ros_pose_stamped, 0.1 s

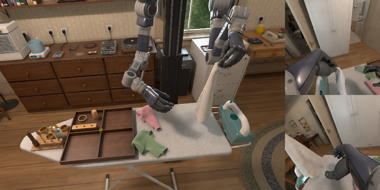R 491 -145 1072, 0 88 -48, 100 4 7, 60, tips 15 9 124, 21 84 125, 4 84 125, -12 85 122, -28 87 109. L 500 70 1271, 17 -50 -85, -98 -9 -15, 0, tips 15 -40 126, 23 -50 126, 4 -49 127, -13 -47 122, -28 -49 109. Base. Camera 1123 -302 1649, -77 3 -64, 8 100 -5
right_pose: {position: {x: 0.4905, y: -0.1447, z: 1.0717}, orientation: {x: -0.582, y: -0.632, z: -0.377, w: 0.346}}
right_gripper: {position: 0.0605}
right_thumb: {thumb_x: 0.0150, thumb_y: 0.0090, thumb_z: 0.1243}
right_index: {index_x: 0.0212, index_y: 0.0844, index_z: 0.1252}
right_middle: {middle_x: 0.0038, middle_y: 0.0844, middle_z: 0.1250}
right_ring: {ring_x: -0.0124, ring_y: 0.0845, ring_z: 0.1219}
right_little: {little_x: -0.0279, little_y: 0.0867, little_z: 0.1088}
left_pose: {position: {x: 0.4999, y: 0.0698, z: 1.2708}, orientation: {x: 0.695, y: -0.665, z: 0.243, w: 0.124}}
left_gripper: {position: 0.0000}
left_thumb: {thumb_x: 0.0151, thumb_y: -0.0398, thumb_z: 0.1256}
left_index: {index_x: 0.0229, index_y: -0.0497, index_z: 0.1255}
left_middle: {middle_x: 0.0042, middle_y: -0.0491, middle_z: 0.1267}
left_ring: {ring_x: -0.0127, ring_y: -0.0471, ring_z: 0.1218}
left_little: {little_x: -0.0280, little_y: -0.0491, little_z: 0.1095}
base: {forward: 0.0000, left: 0.0000, turn_left: 0.000}

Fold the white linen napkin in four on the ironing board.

right_pose: {position: {x: 0.4903, y: -0.1446, z: 1.0720}, orientation: {x: -0.582, y: -0.632, z: -0.377, w: 0.346}}
right_gripper: {position: 0.0602}
right_thumb: {thumb_x: 0.0153, thumb_y: 0.0091, thumb_z: 0.1240}
right_index: {index_x: 0.0211, index_y: 0.0847, index_z: 0.1251}
right_middle: {middle_x: 0.0039, middle_y: 0.0846, middle_z: 0.1248}
right_ring: {ring_x: -0.0124, ring_y: 0.0847, ring_z: 0.1219}
left_pose: {position: {x: 0.5001, y: 0.0695, z: 1.2708}, orientation: {x: 0.698, y: -0.671, z: 0.227, w: 0.104}}
left_thumb: {thumb_x: 0.0165, thumb_y: -0.0617, thumb_z: 0.1177}
left_index: {index_x: 0.0202, index_y: -0.0384, index_z: 0.1211}
left_middle: {middle_x: 0.0045, middle_y: -0.0415, middle_z: 0.1231}
left_ring: {ring_x: -0.0127, ring_y: -0.0478, ring_z: 0.1218}
base: {forward: 0.0002, left: 0.0000, turn_left: 0.000}
